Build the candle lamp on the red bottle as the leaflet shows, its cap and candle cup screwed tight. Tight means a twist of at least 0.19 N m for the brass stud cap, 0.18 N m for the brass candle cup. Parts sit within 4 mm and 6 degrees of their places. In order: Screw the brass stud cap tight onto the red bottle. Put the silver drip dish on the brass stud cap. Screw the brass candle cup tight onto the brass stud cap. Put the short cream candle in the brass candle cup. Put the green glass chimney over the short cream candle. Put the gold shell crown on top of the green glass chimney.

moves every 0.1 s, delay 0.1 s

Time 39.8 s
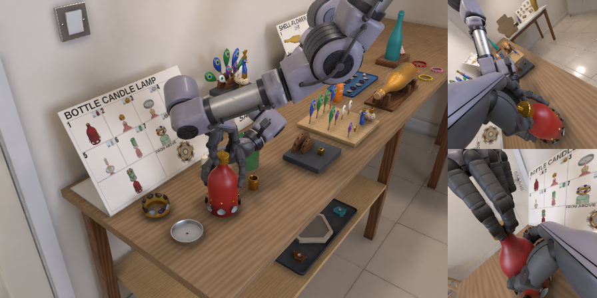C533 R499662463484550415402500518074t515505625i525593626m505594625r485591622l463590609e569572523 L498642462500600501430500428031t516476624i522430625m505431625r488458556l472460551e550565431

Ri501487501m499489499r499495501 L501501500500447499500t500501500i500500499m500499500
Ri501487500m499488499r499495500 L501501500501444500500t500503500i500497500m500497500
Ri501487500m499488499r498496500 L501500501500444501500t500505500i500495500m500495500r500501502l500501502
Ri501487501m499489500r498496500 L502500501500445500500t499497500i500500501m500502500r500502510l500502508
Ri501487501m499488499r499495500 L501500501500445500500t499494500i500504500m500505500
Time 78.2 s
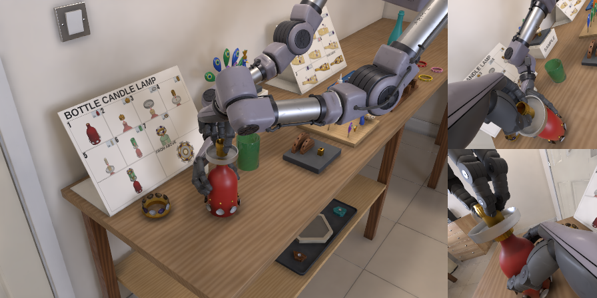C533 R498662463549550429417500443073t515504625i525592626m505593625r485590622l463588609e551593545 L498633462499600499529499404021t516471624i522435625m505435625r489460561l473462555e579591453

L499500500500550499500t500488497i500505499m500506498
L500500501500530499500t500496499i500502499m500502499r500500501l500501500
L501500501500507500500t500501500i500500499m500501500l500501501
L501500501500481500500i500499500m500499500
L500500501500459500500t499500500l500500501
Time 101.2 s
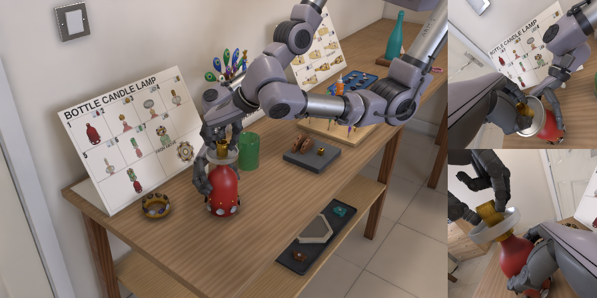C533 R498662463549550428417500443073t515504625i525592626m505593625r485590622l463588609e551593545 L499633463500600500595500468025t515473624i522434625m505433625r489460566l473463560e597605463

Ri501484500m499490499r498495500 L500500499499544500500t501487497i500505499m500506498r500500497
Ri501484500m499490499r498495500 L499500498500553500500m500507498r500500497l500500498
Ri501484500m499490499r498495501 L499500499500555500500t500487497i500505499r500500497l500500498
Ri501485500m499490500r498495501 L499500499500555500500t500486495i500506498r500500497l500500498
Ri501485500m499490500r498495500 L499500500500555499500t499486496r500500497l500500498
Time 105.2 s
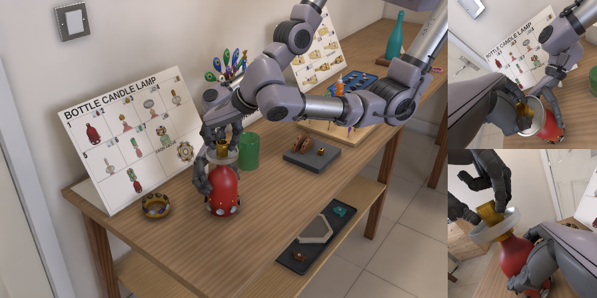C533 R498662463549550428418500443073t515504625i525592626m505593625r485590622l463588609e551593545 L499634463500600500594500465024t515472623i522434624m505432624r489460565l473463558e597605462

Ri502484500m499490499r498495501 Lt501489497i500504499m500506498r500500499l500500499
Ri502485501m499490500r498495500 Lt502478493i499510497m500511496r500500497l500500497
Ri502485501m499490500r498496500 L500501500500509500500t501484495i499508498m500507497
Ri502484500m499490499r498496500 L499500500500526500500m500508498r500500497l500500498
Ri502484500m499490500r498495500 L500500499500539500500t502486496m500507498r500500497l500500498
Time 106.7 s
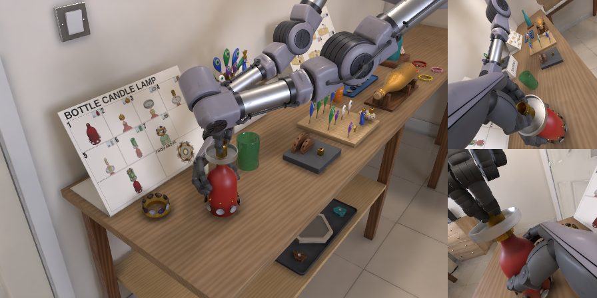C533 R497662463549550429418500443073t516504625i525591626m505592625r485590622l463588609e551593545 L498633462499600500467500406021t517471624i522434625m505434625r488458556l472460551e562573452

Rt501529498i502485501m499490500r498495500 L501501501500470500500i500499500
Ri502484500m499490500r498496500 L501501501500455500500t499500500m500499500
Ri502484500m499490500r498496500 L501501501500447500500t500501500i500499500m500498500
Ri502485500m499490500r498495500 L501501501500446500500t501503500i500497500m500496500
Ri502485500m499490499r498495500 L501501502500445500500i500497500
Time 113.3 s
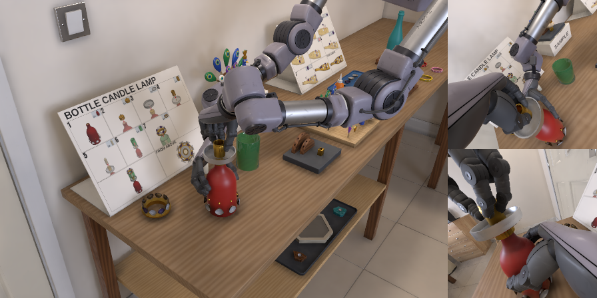C533 R497662463548550428417500444073t516505625i525593626m505593625r485591622l463588609e551593545 L499633463499600500552501414015t515467623i521442623m505433625r488457556l472460551e585597455

Ri502483500m499488499r498495500
Ri502483500m499488499r498495500 L500500500
Ri502483500m499488499r498495501
Ri502483500m499489499r498495501
Ri502483500m499489499r498495500
Ri502483500m499489499r498496500 L499500499500500500500t497482493i500503499m500515494
Ri502483501m499489500r498496500 L499500499500499500500t499494498i500501499m500505498
Ri502483501m499489500r498495500 L498500499499497500500t500501500i500499500m500499500
Ri502483500m499489499r498495500 L499500499499496500500
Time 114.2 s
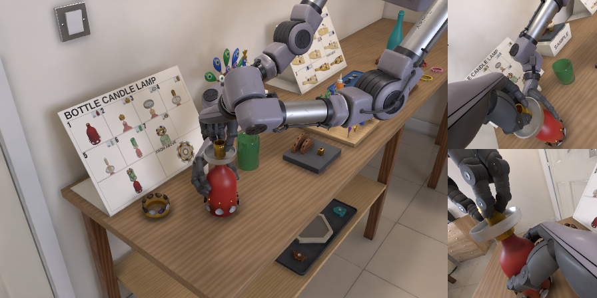C533 R497662463548550428417500444073t515505625i525592626m505593625r485590622l463588609e551593545 L499633463499600500552501415016t516468623i522441623m505433625r488457556l472460551e585597455

Ri502483500m499489500r498495500 L499500499500497500500t499500500i500499500m500499500
Ri502483500m499489500r498495500 L499500499500498500500t499500500i500499500m500499500
Ri502483500m499489499r498495500 Lt498502500i500497500m500497500
Ri502484500m499489499r498495500 Lt498507500i501492501m500495500r500501503l500501502
Ri503484500m499489499r498495500 Lt498508500i501489501m500496500r500502506l501502505
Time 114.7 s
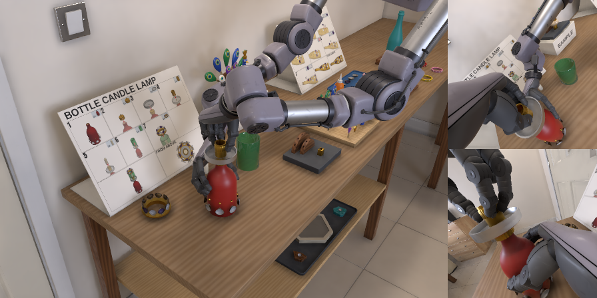C533 R497662463549550428417500444073t515504625i525592626m505593625r485591622l463588609e551593545 L499633463499600500556500417022t516471624i522438624m505431625r488457556l472460551e586598455

Ri503485500m499490500r498495501 Lt499507500i501490501m500499500r500503507l501503506
Ri503485500m499490500r498495501 Lt500499501i500499501m500503500r500501507l500502507
Ri503485501m499490500r498495500 L500500499t500493501i499506501m500506500
Ri503485500m499490499r498496500 L499500498t500489500i499511500m500509500
Ri503485500m499490499r498496500 L499500499500502500500t500489500i499511500m500510500r500500501
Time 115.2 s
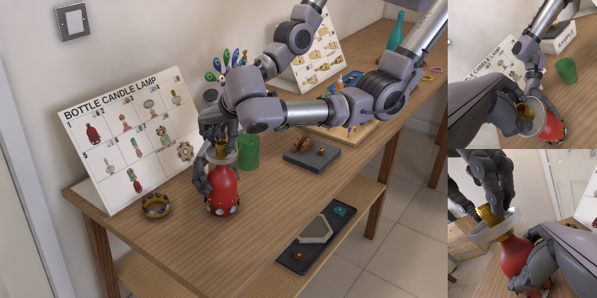C533 R497662463548550428417500444073t514504625i525591626m505593625r485590622l463588609e551593545 L498633463499600500556500417031t515476624i523430626m505430625r489460565l473463559e586597455

Rt501528498i503485500m499490500r498495500 L499500500500506500500t500501500i500503500m500501500
Ri503485501m499490500r498495500 L500500500500510500500t501489496i500505498m500505497r500500499l500499499
Ri503485501m499490500r498495500 L500500499500512500500t502476492i499510496m500509495r500500497l500500497
Ri502485500m499490499r498495500 L500500499500513500500t503468488i499515495m500513494
Rt502528498i502484500m499490500r498495500 L500499500500513500500t502470488i499516494m500513494r500500497l500500497
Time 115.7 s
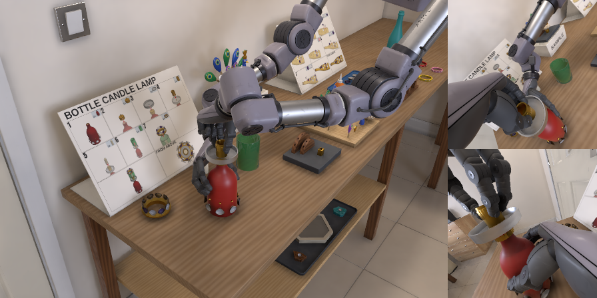C533 R497662463548550428417500444073t514504625i525592626m505593625r485590622l463588609e551593545 L498633462499600500545500411022t516472624i522435626m505435625r489460565l473462559e583595454

Ri502485500m499490500r498495500 L500499500500514500500t501470488i499517494m500514494r500500497
Ri503485500m499490500r498495501 L500499500500514500500t500470488r500500497l500500498
Ri502485500m499490499r498495501 L499499500500513500500t499471488r500500497l500500498
Ri502485500m499490499r498495500 L499499500499513500500
Ri502485500m499490499r497496500 L499499500499514500500t497471488r500499497l500499498
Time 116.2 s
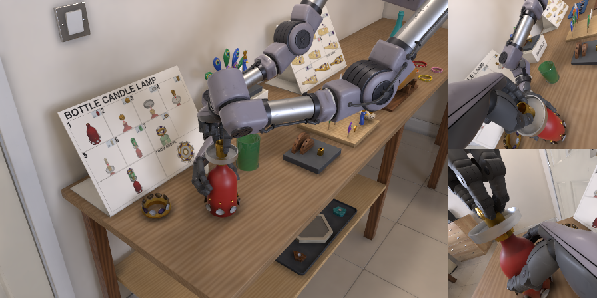C533 R497662463548550428417500444073t514504625i525591626m505593626r485590622l463588609e551593545 L498633462499600500522500403019t519470624i522436625m505436625r489460560l473462555e577590452

Ri502485501m499490500r497496500 L500499500500514500500
Ri502485501m499490500r498495500 L500499500500511500500
Rt502528498i502485500m499490500r498495500 L501500501500507499500t496471488r500499499l500499498
Ri502485500m499490500r498495500 L501500501500505499500
Ri503485500m499490500r498495500 L501500500500505500500
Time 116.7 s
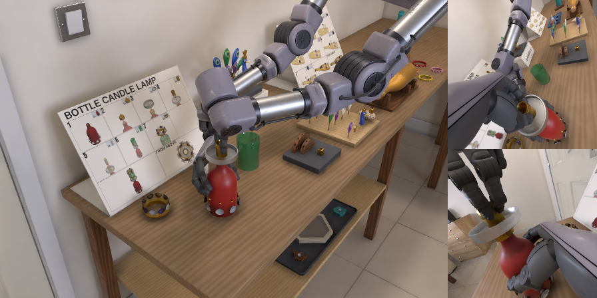C533 R497662463548550428417499444073t515504625i525591626m505593625r485590622l463588609e551594545 L498633462499600500503500400020t518470624i522435626m505436625r488458557l473461552e572585452

Ri503485500m499490499r498495500 L501500500500505500500
Ri503485500m499490499r498495500 L501500501500505500500
Ri503485500m498490499r498495501 L501500500500505500500
Ri503485501m498491500r498495501 L501500500500506499500t495471488i499518494r500499499l500499500
Ri503485501m498491500r498495500 L501500500500506499500
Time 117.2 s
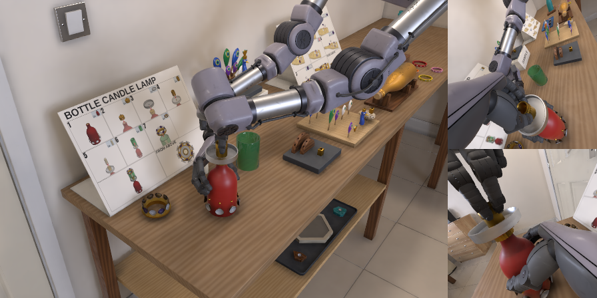C533 R497662463548550428417499444073t515504625i525591626m505592625r485590622l463588609e552594545 L498633462499600500495500400020t518470624i522435626m505436625r488458556l472461551e570583452

Ri503485500m498490500r497496500 L502500500500505500500
R501500500500500500500i503485500m498490500r497496500 L501500500500499500500
Ri503485500m498490500r497496500
Ri503485500m498491499r497496500
Ri503485500m498490499r497495500 L500500500
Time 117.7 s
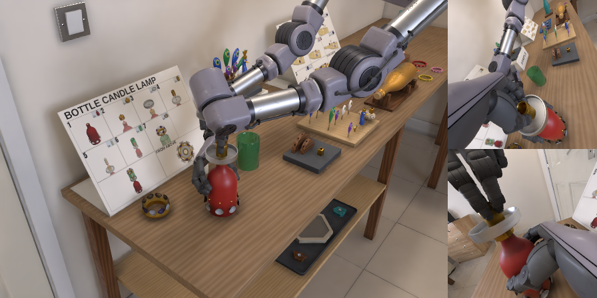C533 R497662463547550428417499445073t515504625i525591626m505592625r485590622l463588609e552594546 L498633462499600500493500400020t515470624i522435626m505436625r488457555l472460551e569582452

Ri503485500m498490499r498495500
Rt501523499i501488501m499492500r499496500 Lt498476491i499515495m500510496
Rt500509500i501496500m499497500r499499500 L500500500500500500500t499491498i500506499m500504499
R500500500t500499500i500501500m500501500r500501500 L500500500500499500500t500501500i500499500m500499500
Rl500501500 L500500500500499500500
R499499502m500501500r500501500l500502500 L501499500m500499500
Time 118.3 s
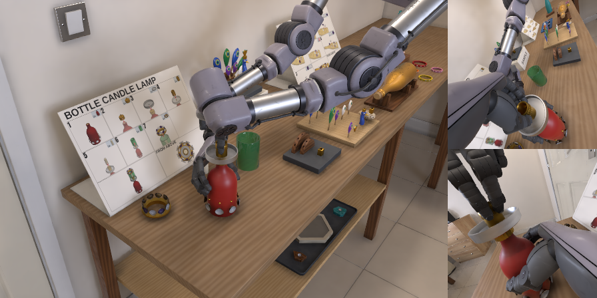C533 R497662463547550428417499445077t516502625i525593626m505593625r485591622l463588609e552594546 L498633462499600500495500400024t515472624i522433626m505435625r488457555l472460551e569582452

R495494508t500500501i500501500m500501500r500501500 L501496500t499500500i500499500m500499500
R489489516t500498500i500502500m500503500r500503500l500502499 L500492500t500502500i500498500m500498500
R483483525t500494500i500505500m500506500r499508500l499506498 L500488500t500506499i501494499m500494499r500501503l500501502
R480479530t500490499i501509500m500509500r499509500l498510496 L500486499500499500500t500501500i500499500m500498500r500502505l500501504
R480479530t500490498i501508499m500509500r499511500l498509496 L502482495500496500500t500503500i500498500m500497500r500501505l500501504
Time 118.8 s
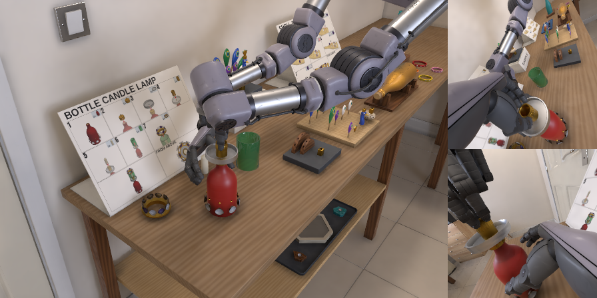C533 R492657471548550428417499444087t515496625i525598626m505599625r485597622l463592608e554597549 L498629462499600500495500400032t515476624i523429625m505430625r488458557l472461552e570582452

R482480526i501505499l498507497 L505478489500493500500t500504500i500497500m500495500r500501505l500501504
R489474516t500497499i500503499l499505497 L510488478500488500500m500496500r500501505l500501504
R497467505 L514505469500484499500t500503500r500501504l500501503
R501459499t500499500r500501500 L518515464500481499500l500501502
R501455499 L516518465500481500500r500500501
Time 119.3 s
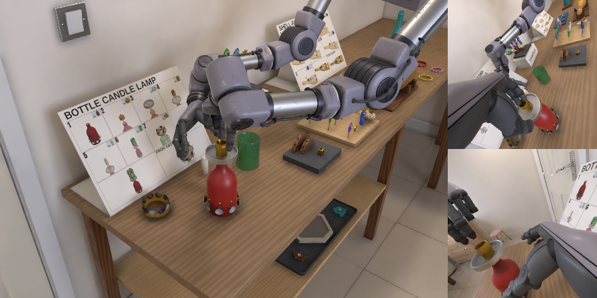C533 R486642481548551428417499444096t515488623i526606624m505606625r484606622l460601603e557601556 L502625451500600500516500401040t515480624i523426625m505426625r489460565l473462559e576586446

R499452500 L515520466500481500500r500500501
R499452500 L515521467500481500500
R500452499 L516521467500482500500
R500453499t500502501i499495501m500499500r500498500l500499501 L515520467499482500500
R499454500t500506501i499491501m500495500r500495500l501497502 L515520467499481500500
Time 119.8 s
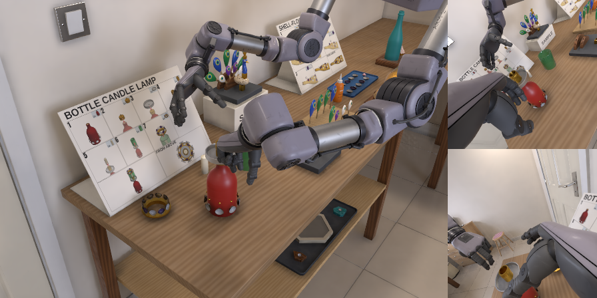C533 R486616480548551428417499445096t515488623i526605624m505606625r484607622l460602603e561602553 L511636433500600500549500413040t515481624i523426625m505426625r489460566l473463559e592593436

R499455500t500505501 L515520466500481501500
R500462499t500504500m500495500r500496500 L515520466500482501500
R500470499t500502500m500499500r500495500l500498501 L516521466499481500500
R500483500t500507501i500497501m500499500l501497502 L516521466499481500500
Rt500502500i500501500m500497500r500499500l500501500 L515520468500482500500
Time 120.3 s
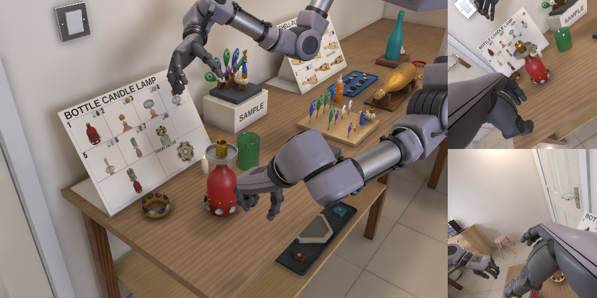C533 R486596480548550428417499444089t515495624i525597625m505600625r485598622l461598605e558599549 L519647414500600500576500435040t515481624i523426625m505426625r489460566l473463559e605595429

R500499500i500501500r500499500l500498501 L515520467500481500500
L515520468499482500500
L514518470499487500500
L511515476500494500500
L506509485
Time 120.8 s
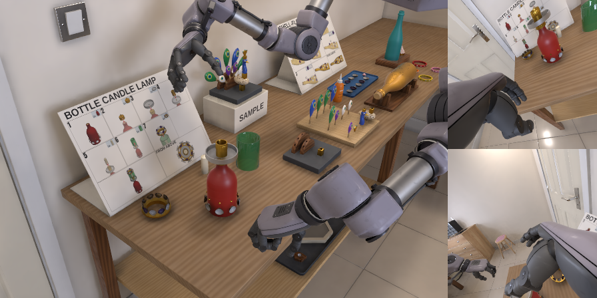C533 R486595480548550428417499444085t515497624i525597625m505597625r485597622l462596606e557599549 L527657397501600500592500460040t515481624i523426625m505426625r489460566l473463559e613594424

hold
L500501500499500500500
hold
hold
B499502498
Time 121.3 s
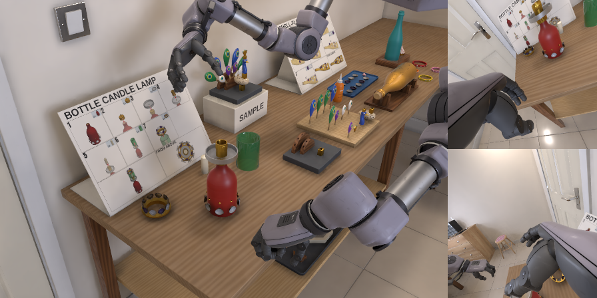C533 R486595480548550428417499444085t515497624i525597625m505597625r485597622l462596606e557599549 L527658395500600500592500461040t515481624i523426625m505426625r489460566l473463559e613593423

B498505493
L501500500 B497509487
B496513482
B494517477
B493520472
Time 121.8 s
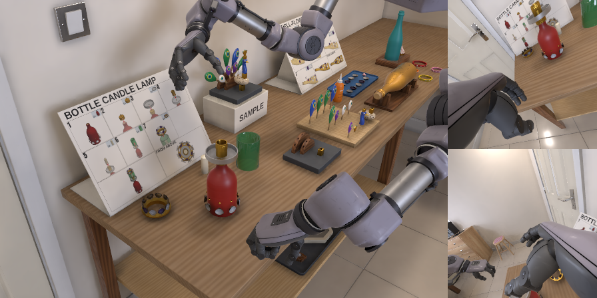C533 R486595483545550426415499448085t515497624i525597625m505597625r485597622l462596606e560599548 L524658396500600500590499457040t515481624i523426625m505426625r489460566l473463559e612593421

B492524467
B491528462
B490532456
B489535452
B488537448
